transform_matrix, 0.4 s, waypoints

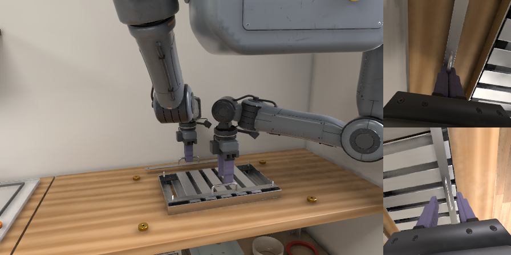R 289 14 91, 0 -1 -100, -100 -4 0, 40. L 564 80 50, 0 0 -100, -100 -5 0, 6. Base. Camera -473 260 458, 95 -18 -26, -19 -98 -3
right matrix: 0.042 -0.999 0.002 0.289 -0.999 -0.042 -0.005 0.014 0.005 -0.002 -1.000 0.091; gripper: 0.040
left matrix: 0.045 -0.999 -0.003 0.564 -0.999 -0.045 -0.001 0.080 0.001 0.003 -1.000 0.050; gripper: 0.006
base: 0.000 0.000 0.000

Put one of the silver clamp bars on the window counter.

right matrix: 0.044 -0.999 0.001 0.287 -0.999 -0.044 -0.001 0.020 0.001 -0.001 -1.000 0.090
left matrix: 0.046 -0.999 0.001 0.564 -0.999 -0.046 -0.002 0.079 0.002 -0.001 -1.000 0.042; gripper: 0.000
